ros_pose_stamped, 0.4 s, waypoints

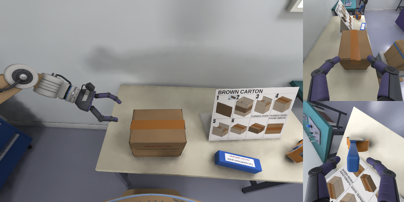R 301 -674 185, 31 -56 -77, -36 68 -64, 68, tips 0 -42 146, 0 42 147. L 415 141 294, 0 -82 -57, -100 0 0, 69, tips 0 43 146, 0 -43 147. Base. Head 0 50. Camera 91 -2 736, 64 0 -77, 0 -100 0
right_pose: {position: {x: 0.3015, y: -0.6743, z: 0.1848}, orientation: {x: -0.228, y: 0.912, z: -0.331, w: 0.086}}
right_gripper: {position: 0.0676}
right_thumb: {thumb_x: 0.0000, thumb_y: -0.0424, thumb_z: 0.1461}
right_index: {index_x: 0.0000, index_y: 0.0418, index_z: 0.1466}
left_pose: {position: {x: 0.4150, y: 0.1409, z: 0.2942}, orientation: {x: 0.627, y: -0.627, z: 0.328, w: 0.326}}
left_gripper: {position: 0.0695}
left_thumb: {thumb_x: 0.0000, thumb_y: 0.0434, thumb_z: 0.1462}
left_index: {index_x: 0.0000, index_y: -0.0427, index_z: 0.1468}
base: {forward: 0.0000, left: 0.0000, turn_left: 0.000}
head: {pan: -0.001, tilt: 0.871}

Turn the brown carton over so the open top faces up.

right_pose: {position: {x: 0.3454, y: -0.6033, z: 0.2045}, orientation: {x: -0.138, y: 0.954, z: -0.246, w: 0.107}}
right_gripper: {position: 0.0699}
right_thumb: {thumb_x: 0.0000, thumb_y: -0.0431, thumb_z: 0.1461}
right_index: {index_x: 0.0000, index_y: 0.0431, index_z: 0.1465}
left_pose: {position: {x: 0.4166, y: 0.1410, z: 0.2935}, orientation: {x: 0.627, y: -0.627, z: 0.327, w: 0.327}}
left_gripper: {position: 0.0700}
left_thumb: {thumb_x: 0.0000, thumb_y: 0.0433, thumb_z: 0.1462}
left_index: {index_x: 0.0000, index_y: -0.0426, index_z: 0.1470}
base: {forward: -0.0001, left: 0.0000, turn_left: 0.000}
